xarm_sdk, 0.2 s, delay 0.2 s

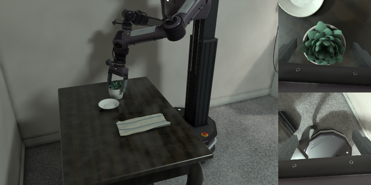R 371 -214 175, 13 -7 -99, -50 -87 0, 110. L 544 166 63, 23 11 -97, 44 -90 0, 110. Camera 860 1414 680, -30 -84 -45, -94 35 -1
right.set_servo_cartesian([371.0, -214.1, 175.4, 180.0, -8.4, -29.8])
right.set_gripper_position(850)
left.set_servo_cartesian([544.3, 166.4, 63.2, -179.9, -14.8, 26.1])
left.set_gripper_position(850)

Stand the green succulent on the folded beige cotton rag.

right.set_servo_cartesian([370.8, -214.1, 175.3, 179.9, -8.4, -29.8])
left.set_servo_cartesian([549.6, 169.4, 38.9, -180.1, -14.9, 26.1])
